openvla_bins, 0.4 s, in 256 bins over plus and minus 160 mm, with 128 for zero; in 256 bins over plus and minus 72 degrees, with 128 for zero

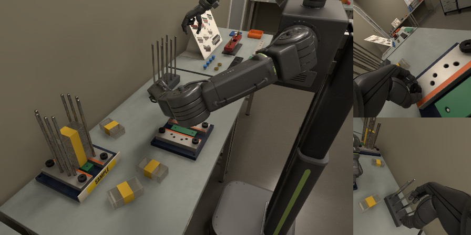R 72 -400 1107, -1 79 61, -100 -2 1, 38, tips 13 14 104, 20 65 106, 5 65 105, -8 34 55, -18 33 50. L -15 -11 1060, -1 79 61, -41 56 -72, 18, tips 17 -24 104, 22 -55 106, 5 -53 105, -8 -36 47, -18 -35 43. Base. Camera 691, 1 -79 -61

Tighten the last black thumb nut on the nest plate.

128 128 128 128 128 128 120 128 128 128 128 128 128 128 128 128 128 128 128 128 128 128 128 128 128 128 128 128 10 127 128 128 128 127 129 128 128 128 128 128 128 128 128 128 128 128 128
